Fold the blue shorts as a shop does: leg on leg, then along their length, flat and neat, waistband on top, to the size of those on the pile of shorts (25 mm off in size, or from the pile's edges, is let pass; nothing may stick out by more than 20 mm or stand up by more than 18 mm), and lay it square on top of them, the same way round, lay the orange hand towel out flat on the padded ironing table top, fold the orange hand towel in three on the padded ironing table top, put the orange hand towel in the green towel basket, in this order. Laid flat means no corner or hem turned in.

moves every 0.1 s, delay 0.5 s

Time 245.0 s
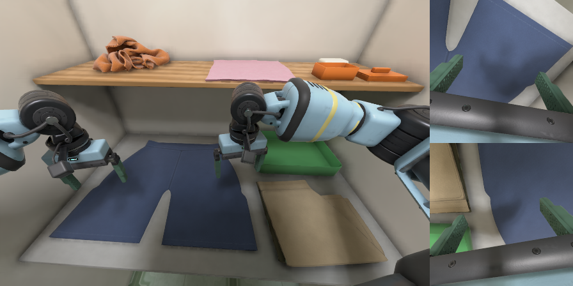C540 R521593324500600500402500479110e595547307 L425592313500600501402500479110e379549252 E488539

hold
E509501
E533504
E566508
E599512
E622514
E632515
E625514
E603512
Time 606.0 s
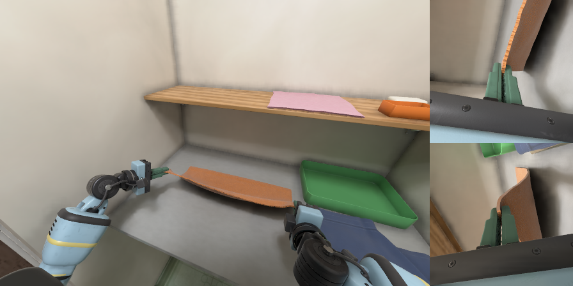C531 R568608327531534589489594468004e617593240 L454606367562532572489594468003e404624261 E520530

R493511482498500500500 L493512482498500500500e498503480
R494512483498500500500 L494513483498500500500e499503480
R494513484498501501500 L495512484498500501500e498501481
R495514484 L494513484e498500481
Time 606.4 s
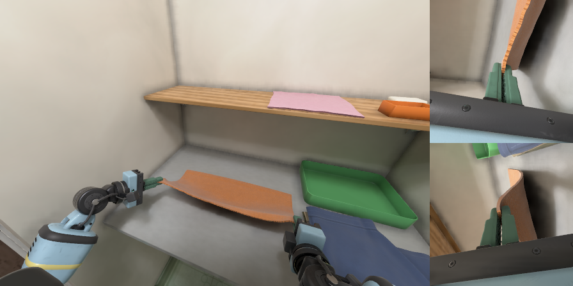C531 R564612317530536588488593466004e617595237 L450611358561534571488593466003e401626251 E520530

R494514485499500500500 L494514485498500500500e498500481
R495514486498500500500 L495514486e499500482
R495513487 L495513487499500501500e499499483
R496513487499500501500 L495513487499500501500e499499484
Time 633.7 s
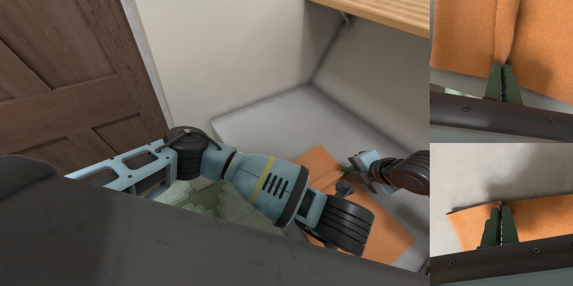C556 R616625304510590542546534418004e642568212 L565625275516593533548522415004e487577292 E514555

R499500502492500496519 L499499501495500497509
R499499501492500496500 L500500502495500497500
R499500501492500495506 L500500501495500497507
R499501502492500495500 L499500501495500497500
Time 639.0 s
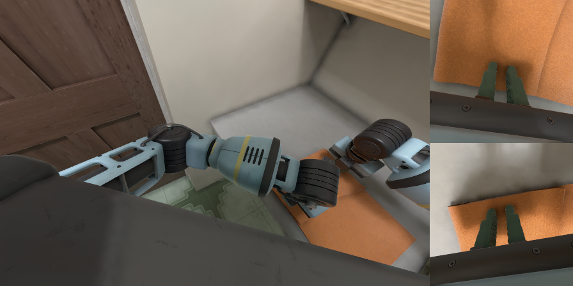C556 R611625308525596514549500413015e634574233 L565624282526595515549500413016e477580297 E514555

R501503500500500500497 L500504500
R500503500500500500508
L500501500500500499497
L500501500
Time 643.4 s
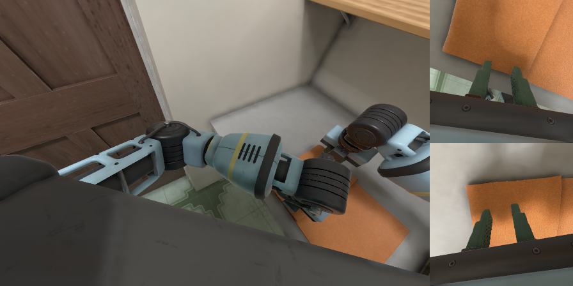C556 R600617312523596519563500422033e631573240 L558615278522596518563500423034e477578298 E514555

R488496496500496500500 L492497490500496501500e502492503
L495498494e501495501
hold
R500501500
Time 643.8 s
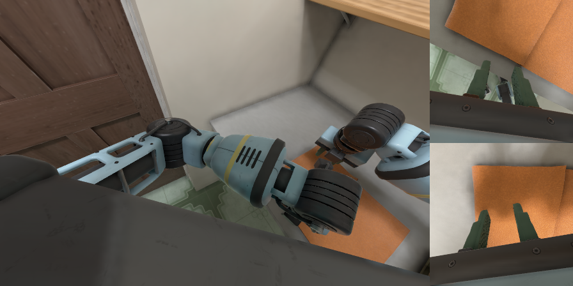C556 R594614311521596521570500429036e631573241 L554613272519597518570500429038e478575299 E514555

hold
B500500499
B498496490
B496489474
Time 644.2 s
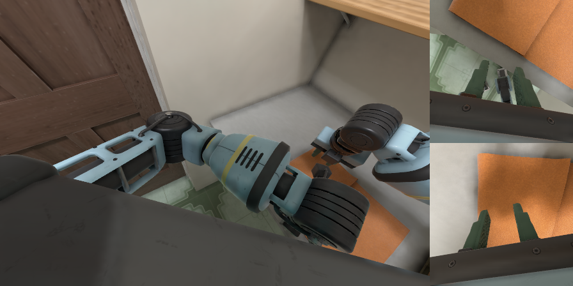C556 R591613310520595522572500431036e631573242 L552612269517597519573501431038e479572300 E514555

B493482457
L503500498500500500500 B491476444
B489474439
B489475440
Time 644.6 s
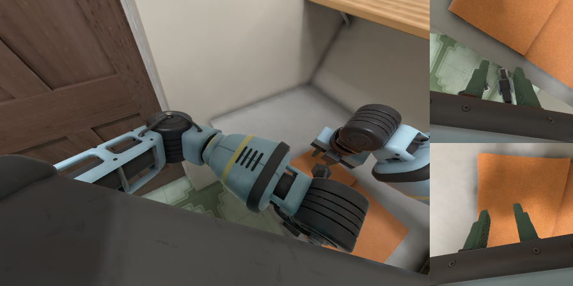C556 R591613309520596521572500431036e631573241 L552612269517597519573500431038e479572300 E514555

B491478447
B493483458
B496490475
hold
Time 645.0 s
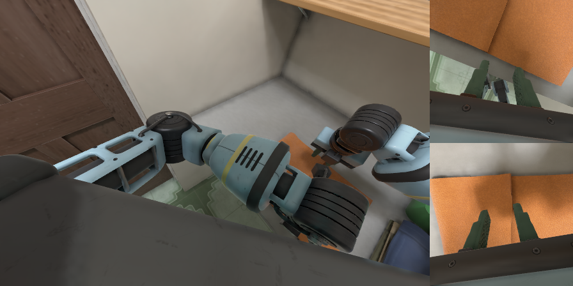C556 R590613309520596522572500431036e630573242 L552612269517597519573500431038e478572300 E514555

hold
hold
hold
hold
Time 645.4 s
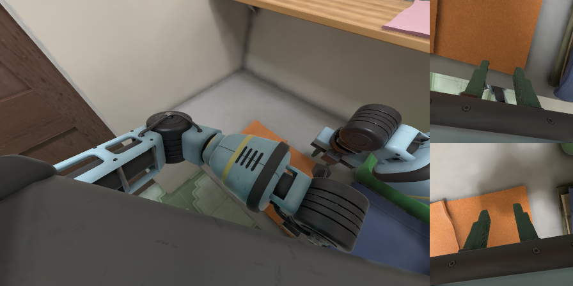C555 R590613310520596522573501431036e630573242 L552612269517597519573501432038e478572300 E514555

hold
hold
R502502500 L501502498
R505505500 L504505496
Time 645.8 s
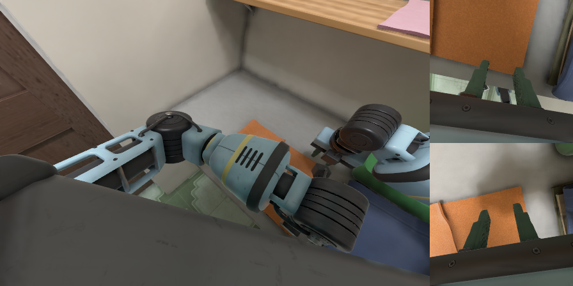C556 R590613309520596522572500431036e631573242 L552612269517597519573500431038e479572300 E514555

R506507500 L505507495
R506508500 L505508495
R506510500 L505509495
R506510500 L504510495500500500497
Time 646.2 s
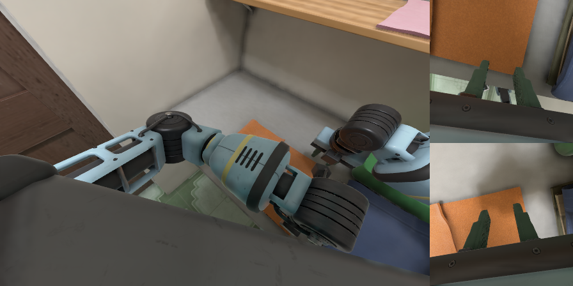C556 R591613310520596522572500431036e631573241 L552612269517597519573500431038e479573300 E514555

R506510500 L504510495
R506511500 L504510495
R505511500 L504511496
R503510500 L502511497
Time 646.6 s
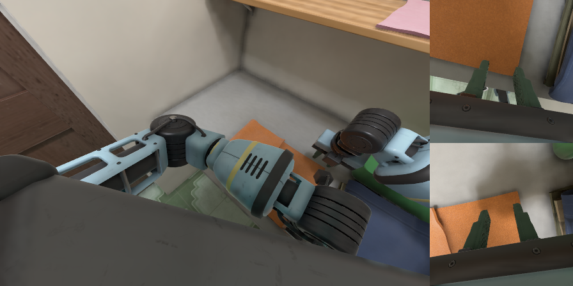C556 R593617310520596522572500431036e631574240 L554616266517597519573500431038e481574298 E514555

R502510500 L501510498
R502509501 L502509499
R501508501 L501508500
R500507500 L500506500
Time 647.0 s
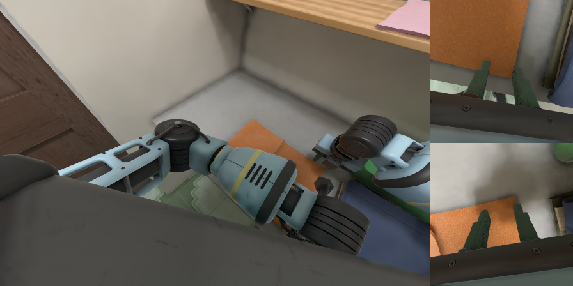C556 R596622310520596522572500431036e632575238 L556621264517597519573500431035e482576296 E514555

L500504500
hold
R500500500
hold
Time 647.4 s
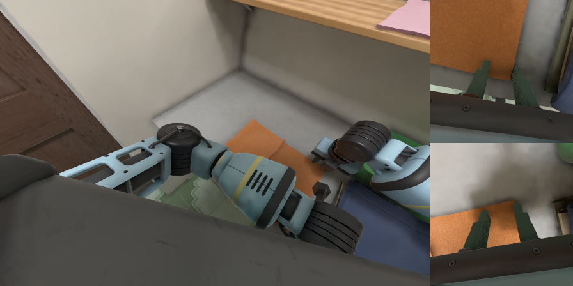C556 R597626310520596522572500431036e632576237 L557625264517597519573500431035e482578295 E514555

R501500500499500500500
R501502500 L500501500
R500504500 L500503500
R500505500 L500505500
R500505500 L500505500
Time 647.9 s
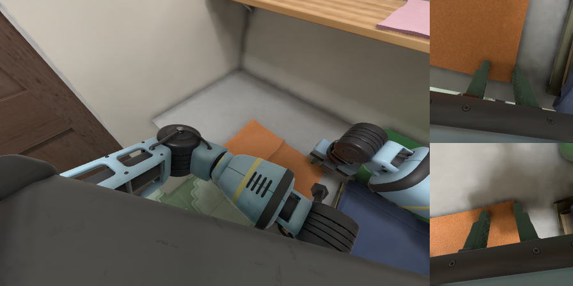C556 R597627310520596522572500431036e632576237 L557626264517597519573500431035e482578295 E514555

R500505500500500500497 L500504500
R500505500500500500509 L500504500
L500504500
R500504499 L500504500
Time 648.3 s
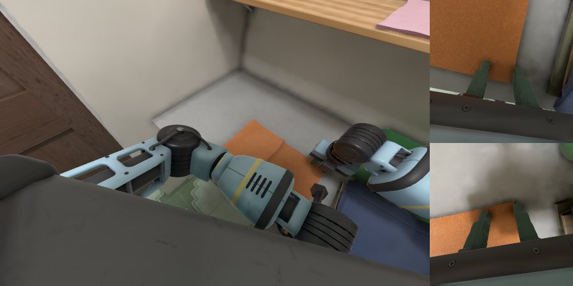C556 R597628310520596521572500431036e631577237 L557627264517597519573500431035e482579295 E514555

R500503499
L500503500
hold
R500503500500500500495 L500503500499500500495
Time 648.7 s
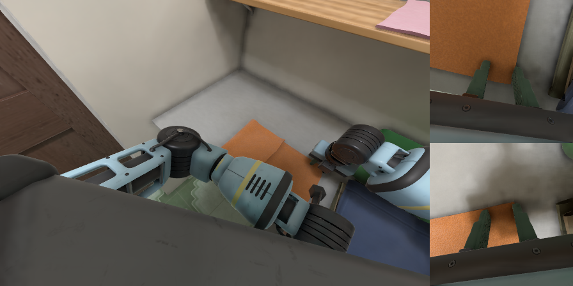C556 R597629310520596521572500431035e631577237 L557628264518597519573500431035e482579295 E514555

L499502501
R499503500499500500490 L499503501500500500490
R499504501 L499503502
R499503501500500500497 L499502502500500500496
R499503501 L498503502
R499503501500499500495 L499503502500500500495
R498503502 L498503502
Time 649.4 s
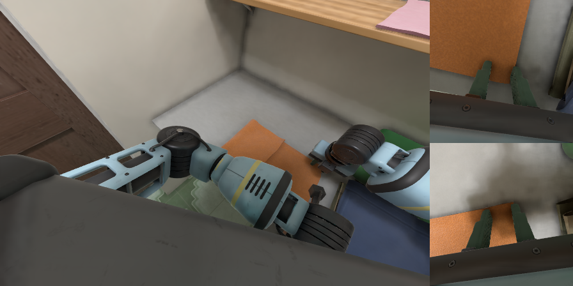C556 R597628310520596522572500431025e631577237 L557628264518597519573500431025e482579295 E514555

R498504502499500500495 L499503502500500500495
L498502502
R499503501500500501497 L498503502499500500495
R498503502
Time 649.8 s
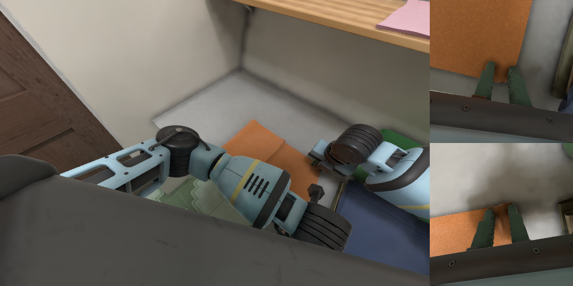C556 R596628311520595522572500431017e631577237 L556628265518597519573500431018e481579295 E514555

R498503502500500500497 L499503501500500500497
L499503502
R498503502 L498503502
hold
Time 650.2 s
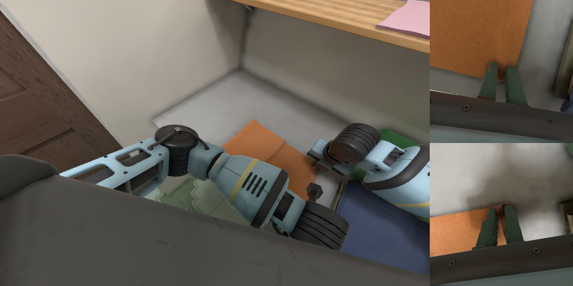C556 R596628311520596521573500431010e631578238 L556628265518596519573500431009e480579296 E514555

R498503502 L498503503
R498503502500500501490 L498503503500500501490
L498503502
hold
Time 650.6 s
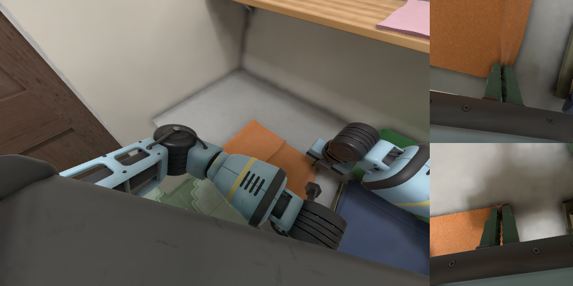C556 R595628312521596521573500431006e630578239 L555628266519596519573500431004e480579296 E514555

hold
hold
hold
hold
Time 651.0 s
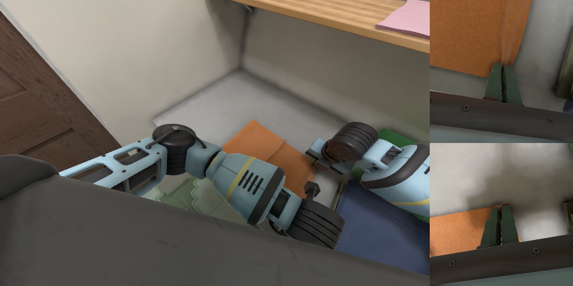C556 R595628312520596521572500431004e630578239 L555628266519596519572499431004e479579297 E514555

R498499502500500500500 L498499503499500501500
R497495503499500499500 L497494504499500500500
R497491503 L496490504499500499500
R497489503 L496488503499500499500
R496488504499500499500 L496488504498500499500
R495488505 L495487505498500498500
R494487506499500499500 L494486507498500498500
R493486507499500499500 L493486508
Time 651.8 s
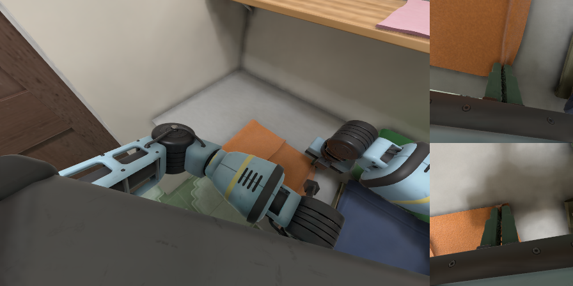C556 R594627312521596520573499431004e629577241 L554626267519597518572499431004e478578297 E514555

R492486508499500499500 L492486508498500499500
R492487508499500499500 L491487509498500498500
R490487509499500499500 L490486511498500498500
R489487511499500498500 L488486512498500498500
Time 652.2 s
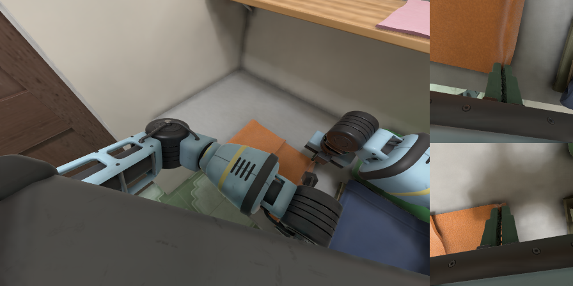C556 R592622314522596519572497431004e627576245 L552620269521596516572495431004e474577300 E514555

R488487513499500498500 L487487514498500498500
R487488513499500499500e488489519 L486488515498500498500
R485489514498500499500e489483520 L485489516498500498500
R485490515e488481521 L484490516497500498500
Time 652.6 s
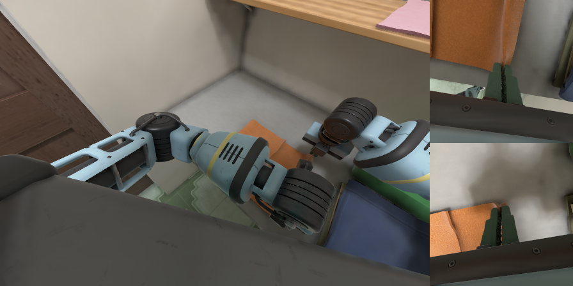C556 R589616318523596518572495431004e624574251 L548614273523596513572492431004e468575304 E514555

R484492516499500498500e487483520 L483491517497500498500
R484492516499499498500e483487520 L482492518498500498500
R483494517e482487519 L482494519498499498500
R483496517499500499500e481485519 L482496519497500498500
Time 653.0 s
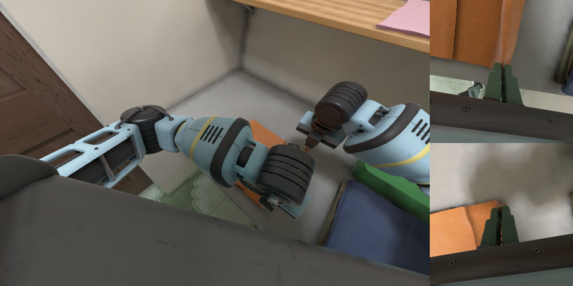C556 R583610323525595516572492431004e618569259 L542608279526596511572488432004e459573308 E514555

R482498517499500498500e479489518 L481498519497500498500
R482499517499500498500 L481499520498500498500
R483501517499500498500 L481501519498500497500
R484503517499500499500 L482503518498500497500
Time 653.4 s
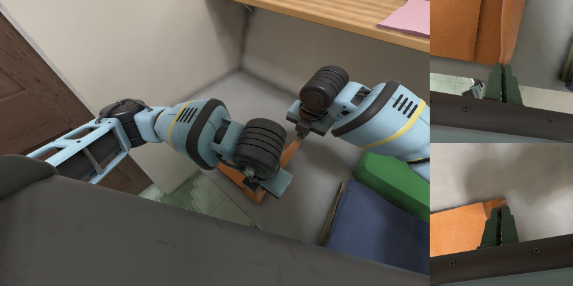C556 R576606330527595514573489432004e612563268 L534604286529595508572484432004e447572310 E514555

R484505516499500499500 L483505517498500498500
R484506515499500498500 L484506517498500498500
R485507514499500498500 L485508516497500498500
R487508513499500499500 L485509515497500498500
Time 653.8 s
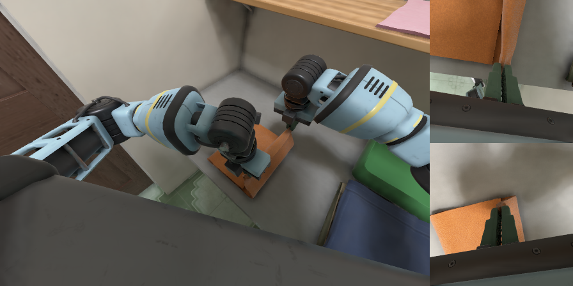C556 R568606338530595512572486432004e601559275 L526603295532595504571479433004e434572310 E514555

R488510512499500499500 L486510514498499498500
R489511512499500499500 L487511513498499498500
R489511511499500498500 L489511511498500498500
R490511509 L490511510498500498500
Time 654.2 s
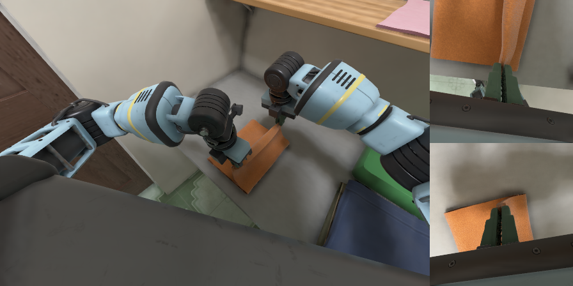C556 R561608345532594510572483432004e590559280 L518606303535593502570474433004e423573308 E514555

R492512507499500499500 L491512509498500498500
R494512507499500499500 L492512508499500498500
R494511506499499499500 L494512506499500498500
R494511505499499499500 L494512506498500498500
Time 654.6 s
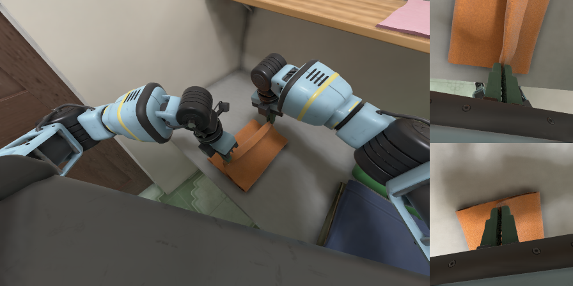C556 R556612350533594508571481432004e580560283 L512610308538592498570470435004e415575305 E514555

R496511504499500499500 L495512504
R497511503 L496512503499500499500
R497510502499500499500 L497511503499500498500
R498509502 L498509503
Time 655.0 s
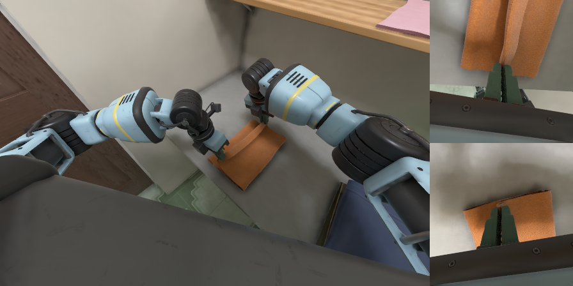C556 R552618354535593507571479433004e571561284 L508615312541591497569467435004e410577302 E514555

R498505501500500499500 L499505501499499499500
R500502500
L500500500
hold
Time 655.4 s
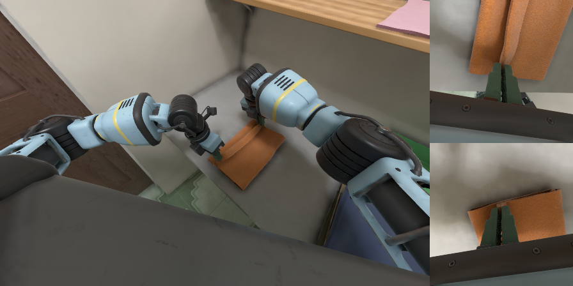C556 R550622355536593506571477433004e565563284 L506621314542590495568464436004e408579300 E514555

hold
hold
R500499501501500501510 L500499500502501502510
R500499501502500503517 L500499500504501504517
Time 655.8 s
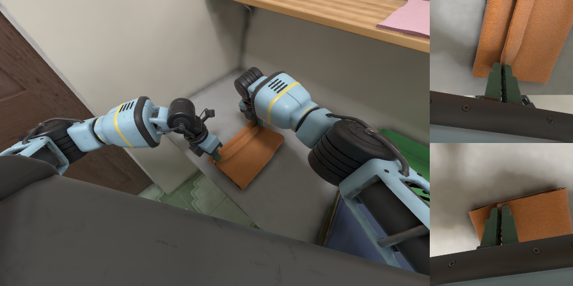C556 R550624355537593506571476433004e563563284 L506623315544590494568463437004e407580299 E514555

R500499500503500503500 L501499500505500505500e506493506
R501499500503500503509 L500499500505500505510
R500498500503500503500 L500498500505501505500
R500499499503500504508 L500499500505501505508
R500499499503500504500 L500499500504500504500
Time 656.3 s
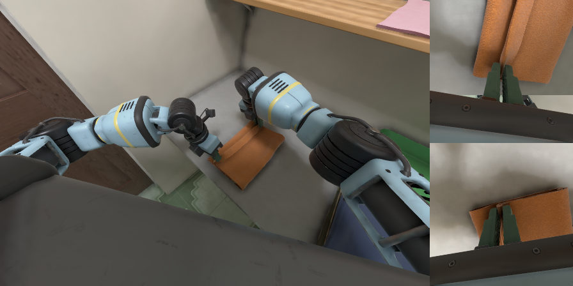C556 R550624356535593507571479433021e566563284 L506622315541591496568467435020e408579300 E514555

R501499500503500503508 L500499499504500504508
R500499500503500503500 L501499500504500504500
R500499500503500503500 L501499500503500504500
L500500500
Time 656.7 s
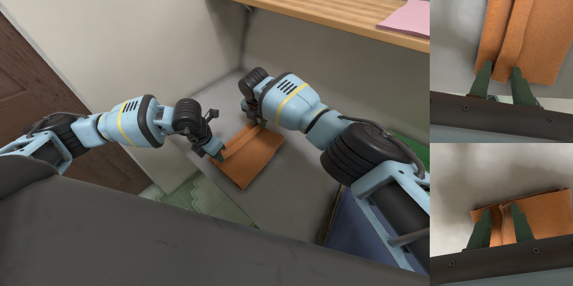C556 R550623356530595512572485432038e572564283 L506622315534594503570477432038e411577302 E514555

R500500500
hold
hold
hold
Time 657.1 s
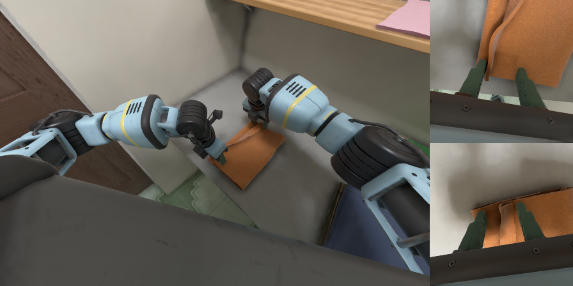C556 R550623355526595516573492432046e577565282 L506621315528596509571485432046e414576304 E514555

hold
hold
hold
R500501501503500503500 L499499501502500502500
R499502501505500506500 L497499502504499503500
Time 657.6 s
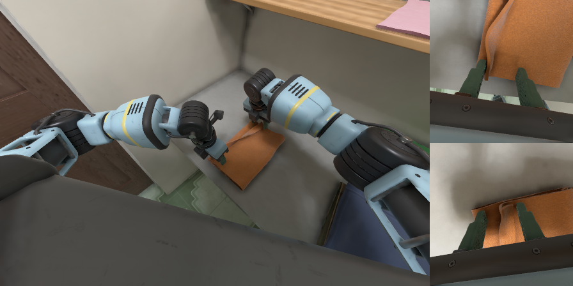C556 R550623355525595516573492432046e577565282 L506622314528596509571486432046e414576304 E514555

R499502501505500506500 L497499503504499503500
R498501501505500506500 L497499503503500503500
R498500502505500505500 L497499503503500503500
R498500502504501504500 L497499503503500504500
R496500503503500503500 L497499503503500503500
R496500505502500502500 L497499504503500502500
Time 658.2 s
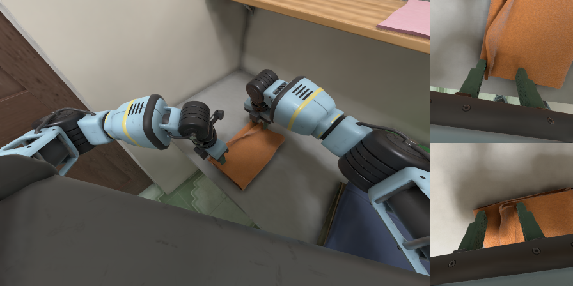C556 R550623356520596521573500431046e582567281 L505621315525596513572490432046e415576305 E514555

R494500506502500502500e497497502 L496499504502500503500
R493499506 L496499503502500503500
R493499507 L497499503502500502500
R492498507 L497499503502500502500
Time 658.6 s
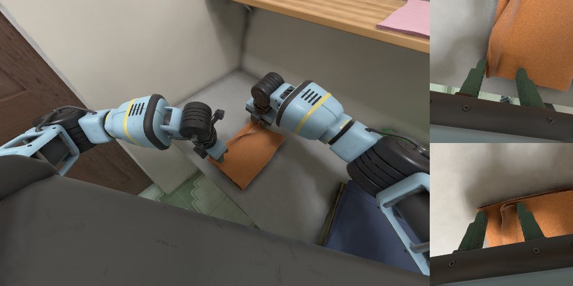C556 R549623357514595527572509431046e585569279 L504621316520597517573497431046e416575305 E514555

R492498507501500501500 L496498503
R492498507 L496497503501500501500
R493498507 L495496504502500501500
R493497507 L495495503
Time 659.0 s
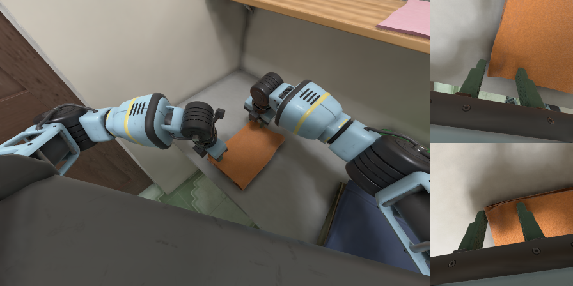C556 R546623359512595529572512432046e583568280 L502620318516597520573502431046e416574306 E514555

R494497506501500501500 L496495502501500501500
R495496504 L497494502
R497493502500500500500 L498492501500500501500
R498491501499500499500 L497491500
